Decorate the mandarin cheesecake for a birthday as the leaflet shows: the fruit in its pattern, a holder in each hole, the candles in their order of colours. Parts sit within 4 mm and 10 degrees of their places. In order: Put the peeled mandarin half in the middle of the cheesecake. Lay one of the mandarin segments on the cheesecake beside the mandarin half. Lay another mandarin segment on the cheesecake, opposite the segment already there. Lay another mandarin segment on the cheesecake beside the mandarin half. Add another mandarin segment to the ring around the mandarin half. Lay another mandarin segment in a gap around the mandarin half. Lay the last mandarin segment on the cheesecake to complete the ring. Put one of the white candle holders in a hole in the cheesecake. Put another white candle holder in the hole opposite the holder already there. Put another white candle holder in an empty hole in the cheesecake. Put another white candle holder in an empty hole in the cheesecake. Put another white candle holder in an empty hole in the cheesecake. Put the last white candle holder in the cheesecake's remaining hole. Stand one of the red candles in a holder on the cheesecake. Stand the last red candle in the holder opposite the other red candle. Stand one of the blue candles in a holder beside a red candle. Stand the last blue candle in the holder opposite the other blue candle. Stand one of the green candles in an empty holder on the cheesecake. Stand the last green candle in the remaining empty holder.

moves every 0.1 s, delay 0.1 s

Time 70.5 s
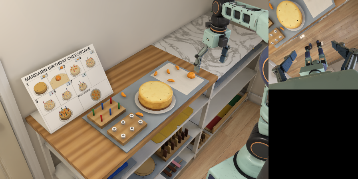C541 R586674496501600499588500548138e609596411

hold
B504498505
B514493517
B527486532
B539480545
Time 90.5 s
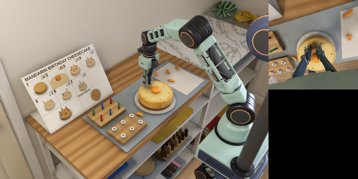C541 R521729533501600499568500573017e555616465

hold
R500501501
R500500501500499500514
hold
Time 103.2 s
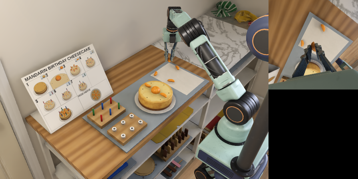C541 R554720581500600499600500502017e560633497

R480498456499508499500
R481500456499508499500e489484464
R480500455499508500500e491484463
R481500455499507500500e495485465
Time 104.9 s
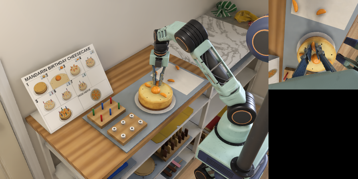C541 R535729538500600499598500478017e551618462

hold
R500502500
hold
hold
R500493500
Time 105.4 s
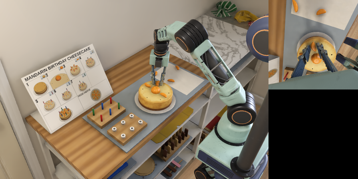C541 R535729538500600499598500478031e551618462

R502483503500500500505
R509476514500498500500
R516475527500497500500
R523485537500495500500
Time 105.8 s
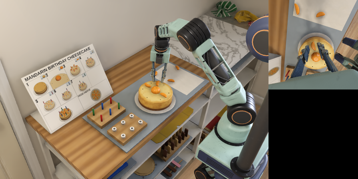C541 R536723540500600499598500479036e553616462

R525495541500494500500e502511531
R526501542500493500500e501515534
R526503543500492500500
R526503542500491500500
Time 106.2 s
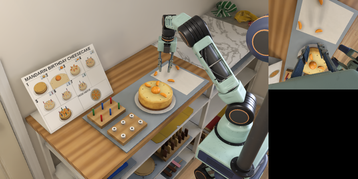C541 R547719557500600498599500488036e555620475

R526503542501491500500
R525502542501491500500
R526502544501491500500
R526503544501491501500
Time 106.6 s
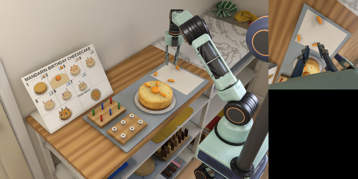C541 R558720576501600498600499501036e560628491

R525506542501492501500
R523516536501492500500e515529533
R519528530501493500500e511530528
R510537518501494500500
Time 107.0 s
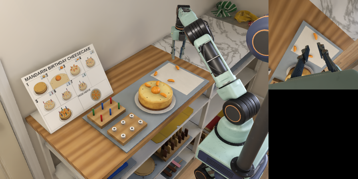C541 R569723593501600498599500514036e568639507

R504540507501496500500
R500536501501498500500
R500528500
R500520499
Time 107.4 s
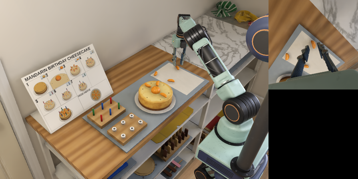C541 R572740598501600498598500521036e569648513

R500514499
R500506500
R500502500
hold
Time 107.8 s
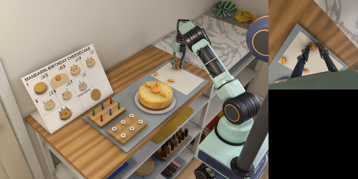C541 R572745598501600499598500521036e569650514

hold
R500502500500500500490
R500502500500500500490
R500502500500500500490
R500502500500500500485
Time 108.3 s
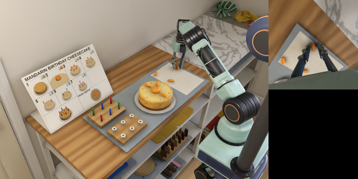C541 R572745598500600499598500521032e569650514

hold
hold
hold
hold
R499501500500500500493
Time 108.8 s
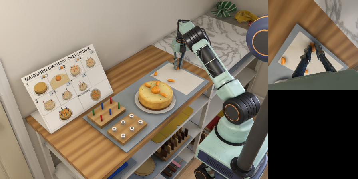C541 R572746598500600499598500521018e569650514

R499501500500500500504
hold
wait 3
R500492500
R500481500
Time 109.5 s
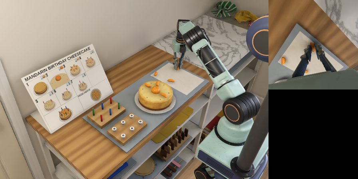C541 R572746598501600499598500521017e569650514

R500464501500501500500
R500452501499502500500
R498448498499503500500e502484492
R494453491500504500500e497482487
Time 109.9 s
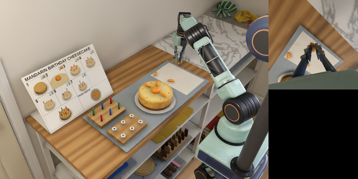C541 R572732598500600499598500519017e571645512

R486469476500505500500e489474476
R481484462499505499500e482469466
R478494454499505499500e480468460
R478498452499506499500e483472459
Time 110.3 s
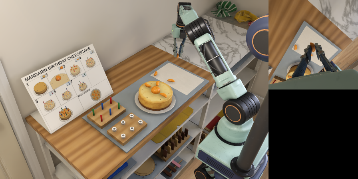C541 R567717589500600499599500513017e566633502

R478500451499506500500e486475459
R478500453499506500500e489479461
R478500453499506500500
R479500453499506499500
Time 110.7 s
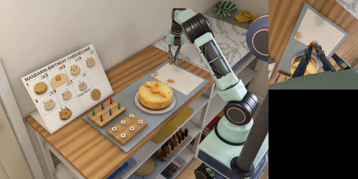C541 R557717568500600499600500504017e560622483

R479500453499506500500
R478500454499507500500
R478500454499506500500
R477500455499506499500e501490466
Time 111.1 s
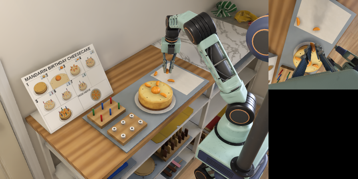C541 R548717548500600499600500494017e560613467

R477500454499506500500e501491466
R476500455499505500500
R477500456499505500500
R477501456499505500500
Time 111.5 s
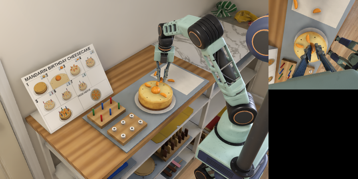C541 R538717528500600499599500485017e561609452

R480507460500504500500
R483515468500503500500
R490522483499502500500
R497525495
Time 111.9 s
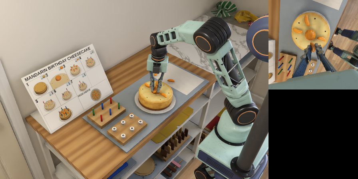C541 R529720511500600499598500479017e563607443

R500520501
R501513501
R501507500
hold
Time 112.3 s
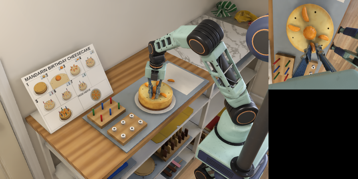C541 R528729510500600498598500478017e558610444

hold
R500501501500500500514
hold
hold
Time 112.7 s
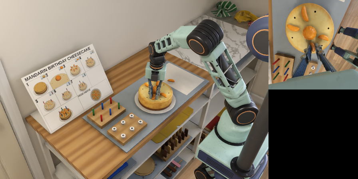C541 R528729510500600498598500479017e558610444

hold
hold
hold
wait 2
R500493500
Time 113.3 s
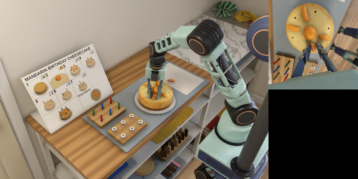C541 R528729510500600498598500478031e558610444

R500483501500499500505
R504471509500496500500e512493498
R510468518500491500500
R514477527500486500500
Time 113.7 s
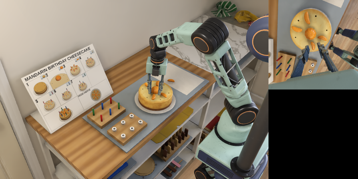C541 R529720512500600499599500483036e561608444

R517492531500484499500
R516500531500483499500
R515502528500482500500
R515501526500482500500
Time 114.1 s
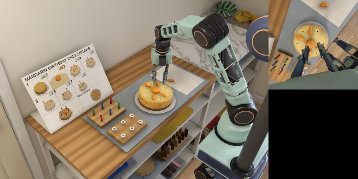C541 R536717525501600498600500507037e564607451

R514500524500483500500
R513500524501482500500
R513501524501482500500
R512501523500482500500
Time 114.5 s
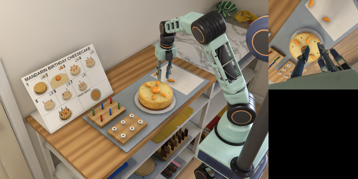C541 R542717536501600499594500534037e564608459

R512502523500482500500
R512502523500483500500e499506516
R512502523501483500500e499506516
R512501523501482500500e502505517
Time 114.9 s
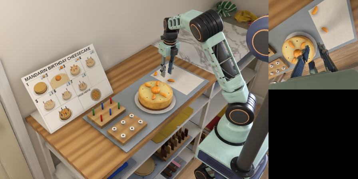C541 R547718546501600498582500558036e564611467

R512500524500482500500e504505518
R513501524500482500500e504507519
R513503523500482500500e504507518
R513508522501483501500e503508519
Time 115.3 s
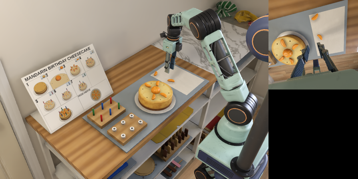C541 R553718556502600499563500578037e565614476

R512514522501483501500
R509522517500483500500
R506530511500482500500
R503536505501484500500
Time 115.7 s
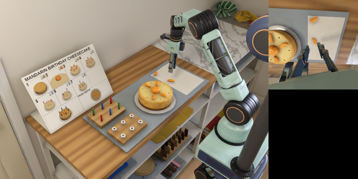C541 R557726564502600499540501592037e566618485

R502538502501488500500
R500534501501494500500
R500528501
R500520500
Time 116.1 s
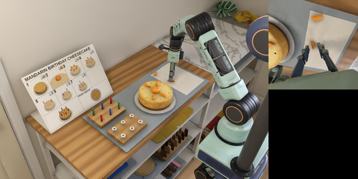C541 R558741566502600500526500597037e565624491

R501513500500500500500
R500506501
R500502500
hold
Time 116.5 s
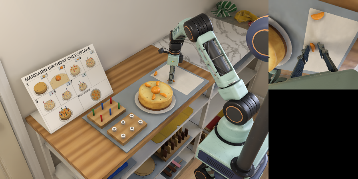C541 R558745566502600500526500597036e564626494

hold
R500502500500500500490
R500502500500500500490
R500502500500500500490
R500502501500500500483
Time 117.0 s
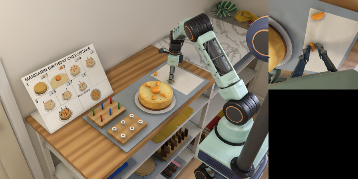C541 R558745566501600500526500597030e565626493

hold
R500501500
hold
hold
R500501500500500500493
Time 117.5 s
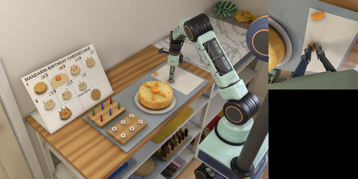C541 R558746566501600500526500597018e565626494

R500501500500500500504
hold
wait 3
R500492500
R500481499
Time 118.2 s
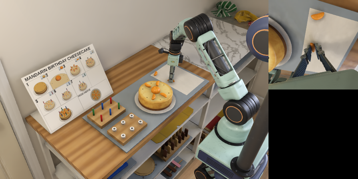C541 R558746566501600500526500597017e565626494

R500467499500498500500
R500458498500495500500e506484485
R499455496500491500500
R498459492499488500500
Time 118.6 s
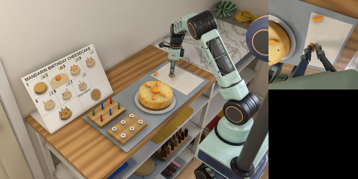C541 R558733565501600500523499597017e567620488

R494469480499487499500
R489482466500485499500
R486492457500484500500
R486498456499484500500
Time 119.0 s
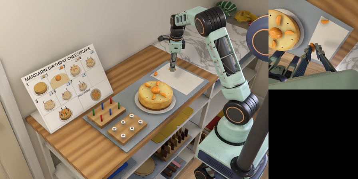C541 R555719557502600501503499600017e572612478

R487501457499485500500
R486502458499486500500
R486507461499488500500
R488513469499490500500
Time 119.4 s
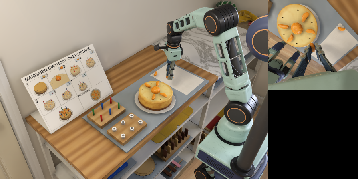C541 R549719537501600501480499598017e577605467

R490519480499494500500
R494520490500498500500
R496517496500499500500e489505502
R498512498
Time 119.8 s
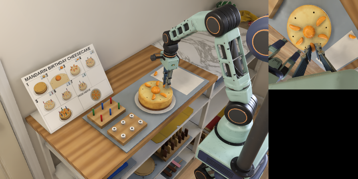C541 R545726528501600501470500596017e576604465

R499506500
hold
hold
R501501501500500500515
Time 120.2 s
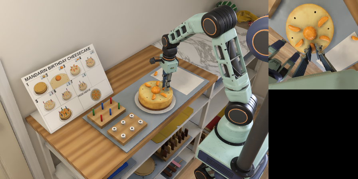C541 R544729527501600501470500595017e574605465

R501501501500500500514
hold
hold
R500502500
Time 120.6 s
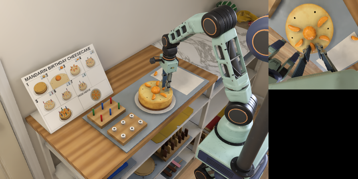C541 R544729528501600501469500595031e574605465

hold
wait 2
R500493500
R500483502500500500505
R499471511500497500500
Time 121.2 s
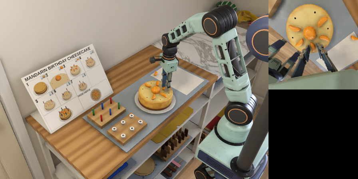C541 R544728528501600501470500595031e574605465

R497468522500493500500
R494478535500488500500
R493492543500485500500
R493500545500483500500
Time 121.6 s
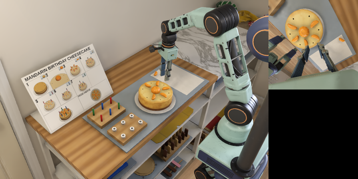C541 R543716539501600501457499590036e576605466

R493503542500482500500
R493503540500482500500
R493503538501482500500
R494503538501482501500
